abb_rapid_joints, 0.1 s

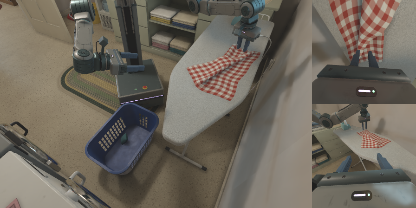R joints 63 0 25 72 -97 86, 771 -31 1022, -14 94 -30, 99 15 1, 79. L joints 51 20 56 1 -109 99, 706 510 945, -6 19 -98, -91 -42 -3, 25. Torso joints 777. Camera 1361 -78 1469, -61 12 -78, 23 97 -4
T_ROB_R: MoveAbsJ [62.9,-0.2,25.2,72.4,-97.2,85.6], vmax, fine, tool0;
T_ROB_R: g_MoveTo 78.7;
T_ROB_L: MoveAbsJ [51.3,20.5,55.6,0.6,-108.9,99.2], vmax, fine, tool0;
T_ROB_L: g_MoveTo 25.2;
Set_torso [777.5];

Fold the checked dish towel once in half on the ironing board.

T_ROB_L: MoveAbsJ [49.2,13.4,61.1,-8.9,-111.5,93.6], vmax, fine, tool0;
